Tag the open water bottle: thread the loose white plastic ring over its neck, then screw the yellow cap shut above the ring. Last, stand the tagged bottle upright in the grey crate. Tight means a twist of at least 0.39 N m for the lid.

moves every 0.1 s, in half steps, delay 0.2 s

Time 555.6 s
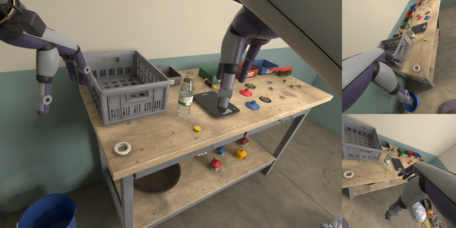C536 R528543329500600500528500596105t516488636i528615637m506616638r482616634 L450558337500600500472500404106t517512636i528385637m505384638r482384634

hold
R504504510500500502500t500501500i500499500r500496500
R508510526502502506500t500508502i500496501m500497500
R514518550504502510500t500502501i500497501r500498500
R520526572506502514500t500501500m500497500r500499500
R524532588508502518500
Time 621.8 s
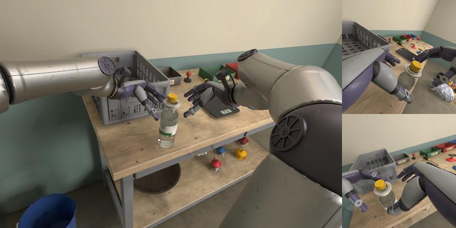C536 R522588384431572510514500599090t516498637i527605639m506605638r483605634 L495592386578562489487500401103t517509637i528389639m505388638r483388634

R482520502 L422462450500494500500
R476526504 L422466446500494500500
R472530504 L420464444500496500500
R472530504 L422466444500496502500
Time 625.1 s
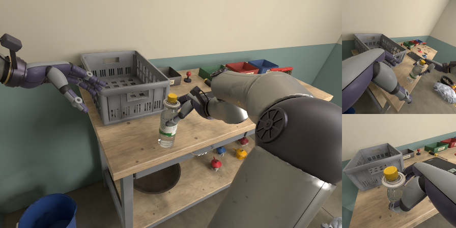C536 R509602386431572510514500599065t516507637i526592639m506585637r486577634 L453572360579562497497500400103t517509637i528389639m505388638r483388634

R500490500i500496500r500501500
R500474500i500495500r500501500
R500462500i500495500
R498460500i499495500
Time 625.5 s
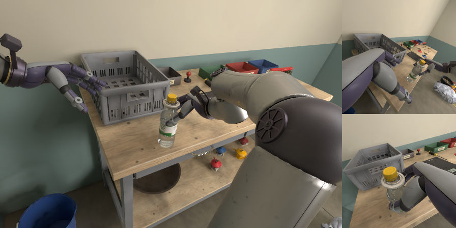C536 R509601386431572510514500599063t516507637i526588638m506585638r486576634 L453572360579562497496500400103t517509637i528389639m505388638r483388634

R498470500i499495500
R500486500i499494500
Ri499494500
Ri499494500
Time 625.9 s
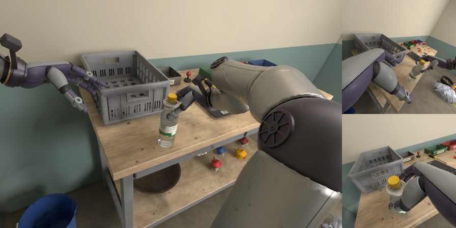C536 R509594386431572510514500599060t516507637i525582638m505585638r486577634 L453572360579562497496500400103t517509637i528389639m506388638r483388634

Ri499494500
Ri499494500
Ri499494500
Rt500503500i500498499m500498499r500499500
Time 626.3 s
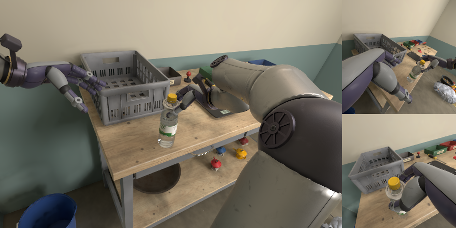C536 R509594386431572510514500599056t516507637i525574638m505585638r486577634 L453572360579562497496500400103t517509637i528389639m506388638r483388634

Rt501515499i500493497m500495498r500498499
Rt502527497i499488496m500492498r500496499
Rt502530495i499485495m500491498r500496499
Rt502523496i499484495
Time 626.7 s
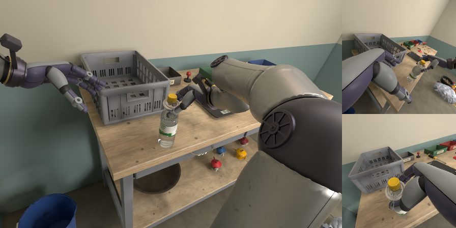C536 R509594386431572510514500599044t517515637i524570637m505582637r486575634 L453572360579561497496500400103t517509637i528389639m506388638r483388634

Rt501524495i498477493m500491499r500497500
Rt501524494i498475492m500491499
Rt501513498i499488497m500497500r500499500
Rt500501499i500502499m500503499r500502500
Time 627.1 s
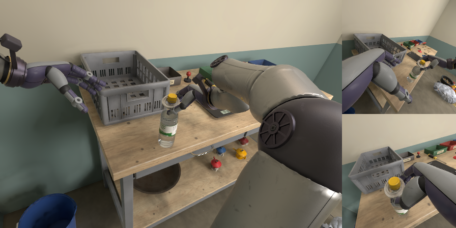C536 R509594386431572510514500599033t516521636i524568638m506573636r486571633 L453572360579561497496500400103t517509637i528389639m506388638r483388634

Rt501500499i500503499m500504499r500503500
Rt500499499i500503499m500504499r500504500
Rt500499500i500502500m500503500r500503500
Rt500498500i500503500m500503500r500503500
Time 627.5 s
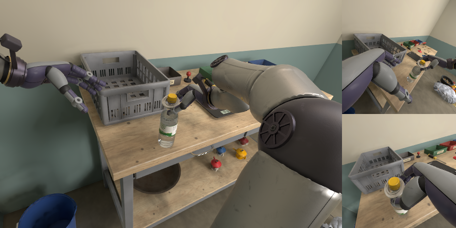C536 R509594386431572510514500599038t517520636i524572638m505576636r486573633 L453572360579561497496500400103t517509637i528389639m505388638r483388634

Rt500492501i501513500m500509501r499512500
Rt500487501i502520501m500515502r499514501
Rt500483501i502523501m500519502r498520501
Ri502517500m500515501r498517500
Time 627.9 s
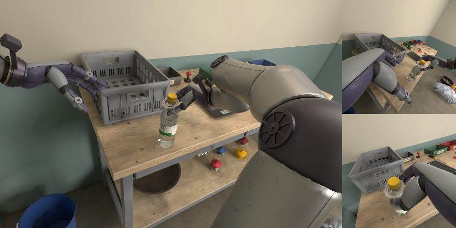C536 R509594386431572510514500599051t517514636i525580638m506583636r485582633 L453572360579562497496500400103t517509637i528389639m505388638r483388634

Rt500495500r499512500
hold
hold
hold
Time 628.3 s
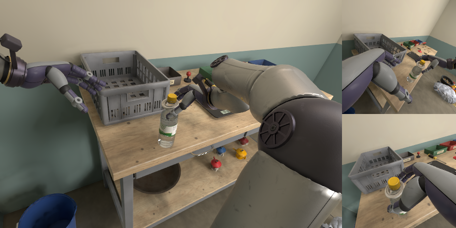C536 R509594386431572510514500599084t517501637i527601638m506601638r484601634 L453572360579562497496500400103t517509637i528389639m505388638r483388634

R500506500
R500518500500500502500
R500528500500500504500
R500532500
R498532500500500502500
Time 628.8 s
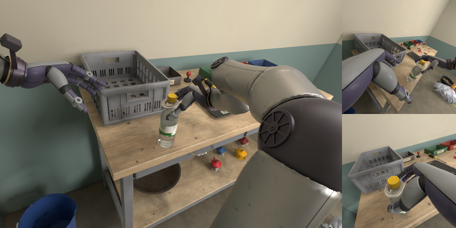C536 R509596386431571510514500599084t517501637i527601638m506601638r484602634 L453572360579561497496500400103t517509637i528389639m505388638r483388634

R498532500500500504500
R500522500
hold
hold
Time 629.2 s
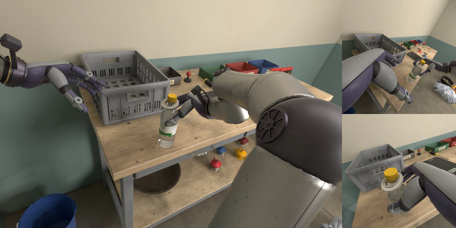C536 R508603386429570510514500599084t517501637i527601638m506601638r484602634 L453572360579561497497500400103t517509637i528389639m505388638r483388634

hold
Rt500504500i500495500m500495500r500496500
hold
Rt500504500i500495500m500495500r500496500
Rt500504500i500495500m500495500r500496500
Rt500504500i500495500m500495500r500496500
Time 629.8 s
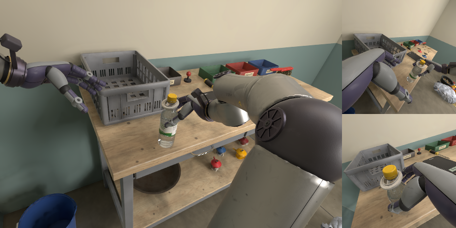C536 R508603386429570510514500599075t517505637i527597638m505596638r484598634 L453572360579562497496500400103t517509637i528389639m505388638r483388634

Rt500504500i500495500m500495500r500495500
Rt500504500i500495500m500495500r500495500
Rt500499500i500495500m500495500r500495500
Ri500495500m500495500r500495500
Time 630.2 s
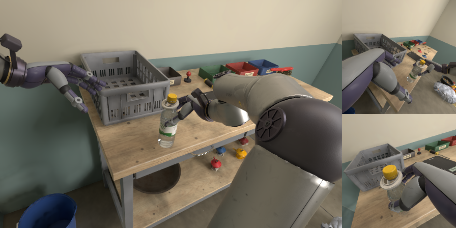C536 R508603386429570510514500599067t517508637i526591638m506591638r484593634 L453572360579562497496500400103t517509637i528389639m505388638r483388634

Ri500495500m500495500r500495500
Ri500495500m500495500r500495500
Ri500495500m500499500r500495500
Ri500495500r500495500
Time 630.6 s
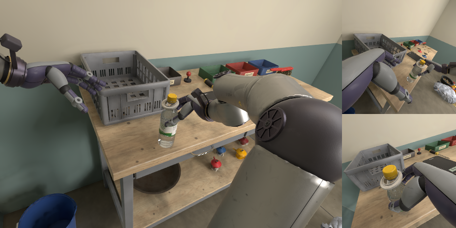C536 R508603386429570510514500599061t517507637i525584638m506585638r485586634 L453572360579562497496500400103t517509637i528389639m505388638r483388634

Rt500501500i500499500m500499500r501494500
Rt500513500i500494499m500496499
Rt501525498i499488497m500492498
Rt502532496i499483496m500490497
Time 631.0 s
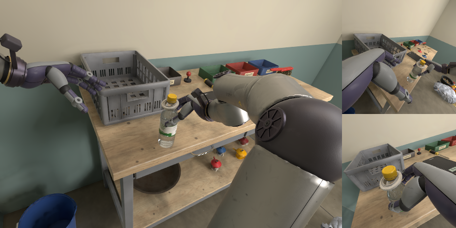C536 R508603386429570510514500599060t517507637i525582638m505584638r486580634 L453572360579562497496500400103t517509637i528389639m505388638r483388634

Ri499482496m500490497
Rt502531495i498480496m500487497r500496500
R500496500
R500490500i498480495r500495499
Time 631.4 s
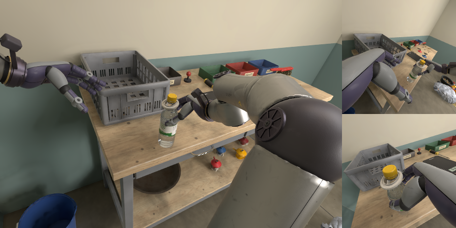C536 R508603386429570510514501599055t517511637i525582638m506583638r486579634 L453572360579562497496500400103t517509637i528389639m505388638r483388634

R500484500t502531495r500494498
R500480500
R500484500
R502490500t503532494r500497499
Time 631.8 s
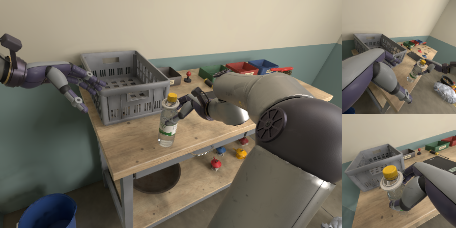C536 R508602386429570510514501599054t516511637i525580638m505582638r486576634 L453572360579562497496500400103t517509637i528389639m505388638r483388634

R502494500
hold
hold
R500480500502500502500
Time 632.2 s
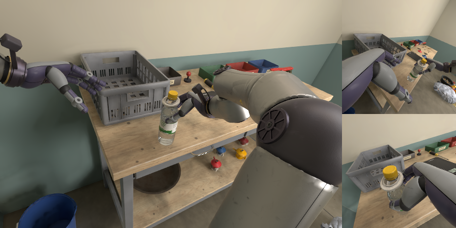C536 R508600386429570510514500599054t516510637i525580638m506582638r486576634 L453572360579562497496500400103t517509637i528389639m505388638r483388634

R500460500504502502500
R502436498506504502500
R502418498506504504500
R500406496506504506500
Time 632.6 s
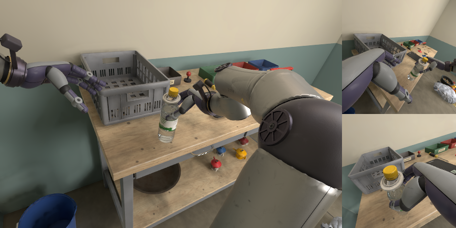C536 R508592386428568513516498599054t516510637i525580638m506582638r486576633 L453572360579562497496500400103t517509637i528389639m505388638r483388634

R500404498506506506500
R498402498508506506500
R496402502508504506500
R484412514508506506500
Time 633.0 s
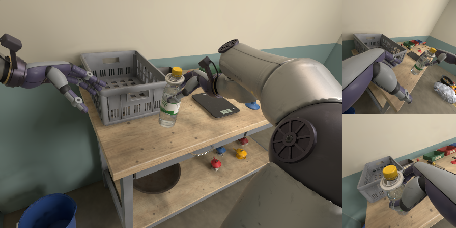C536 R508574386426565518519494598054t516510637i525580638m506582638r486576633 L453572360579562497496500400103t517509637i528389639m505388638r483388634

R468422528508508506500
R450444546506508506500
R440472558504506504500
R430490564504506504500
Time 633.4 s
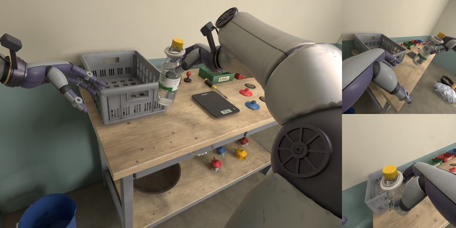C536 R503556390425561525524490596054t516510637i525580638m505582638r486576633 L453572360579562497496500400103t517509637i528389639m506388638r483388634

R430496564504506504500
R430500566504508504500
R430500564504508504500
R430498564504506504500
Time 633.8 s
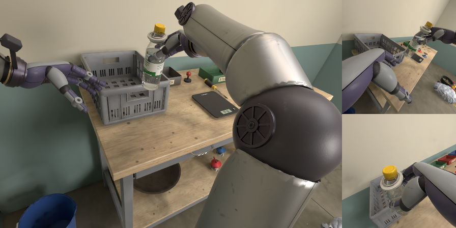C536 R489554405425559530529489595054t516510637i525580638m505582638r486576633 L453572360579562497497500400103t517509637i528389639m505388638r483388634

R432498564504506504500t504532495r500498500
R432500564504508504500
R432500564504508504500
R434506562502506504500
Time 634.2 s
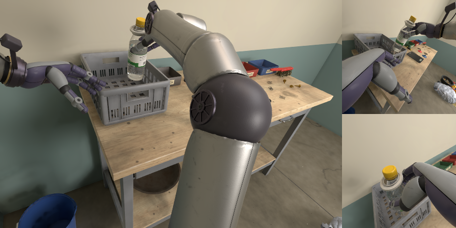C536 R471554422426557535534487593054t517510637i525580638m506582638r486576634 L453572360579562497497500400103t517509637i528389639m506388638r483388634

R436514560502506504500
R446532552500506500500
R458548542496506498500
R468562534492504496500
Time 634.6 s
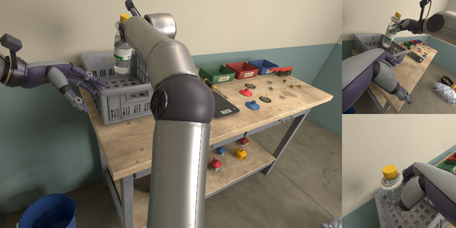C536 R457557435426556539538487591054t517510637i525580638m506582638r486576634 L453572360579562497497500400103t517509637i528389639m505388638r483388634

R476564524490502496500
R482568520490502494500
R484568518490504494500
R486564514492502496500
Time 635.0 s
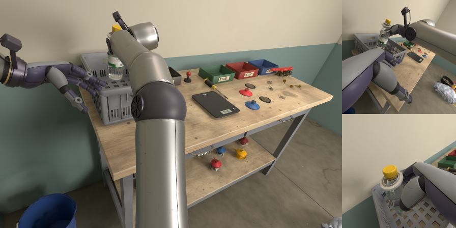C536 R452570440429560536540492591054t517510637i525580638m505582638r486576634 L453572360579562497497500400103t517509637i528389639m506388638r483388634

R490558510492502496500
R494554508492502494500
R494550506492500494500
R496542504492500496500
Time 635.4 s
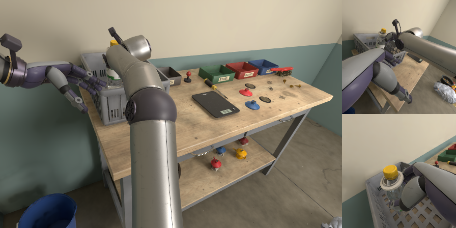C536 R449585443432566533541496591054t517510637i525580638m505582638r486576634 L453572360579562497497500400103t517509637i528389639m505388638r483388634

R496534502494500498500
R498518500496500498500
Rt502532495
hold
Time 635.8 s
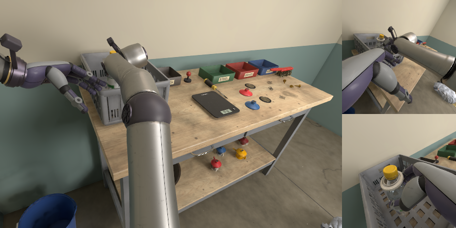C536 R448594444434569530541500591054t517510637i525580638m505582638r486576634 L453572360579562497497500400103t517509637i528389639m505388638r483388634

hold
hold
hold
R502508500
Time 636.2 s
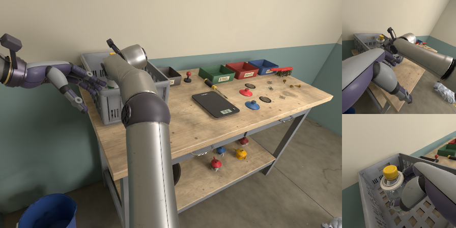C536 R448594444435570529541500591054t517510637i525580638m506582638r486576634 L453572360579561497496500400103t517509637i528389639m505388638r483388634

R502520500
R500524500
R500522500
R502518500
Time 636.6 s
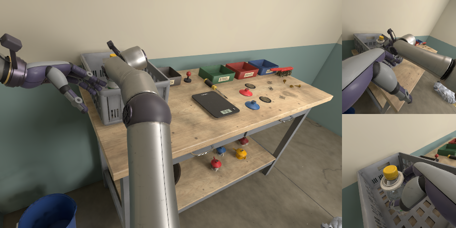C536 R448597444435570529541500591054t517510637i525580638m506582638r486576634 L453572360579561497496500400103t517509637i528389639m505388638r483388634

R502512498
R500508498
R500512500
hold
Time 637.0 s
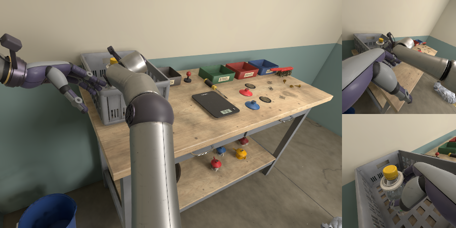C536 R448600444434569530541500591054t517510637i525580638m505582638r486576634 L453572360579561497496500400103t517509637i528389639m505388638r483388634

hold
hold
R498508498t500517499i499491499m500494499r500499500
R498502498t499500500i500501500m500501500r500501500
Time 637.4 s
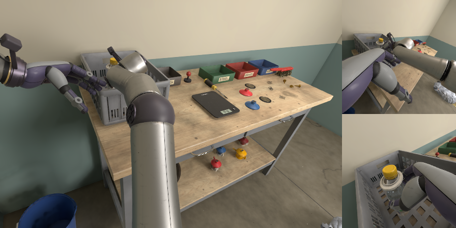C536 R448600444434569530541500591054t518510637i525580638m506582638r486576634 L453572360579561497496500400103t517509637i528389639m506388638r483388634

Rt500499500
R500502500t501499500i500501500m500501500r500502500
Rt501499500i500501500m500501500r500502500
Rt500498500i500502500m500502500r500503500
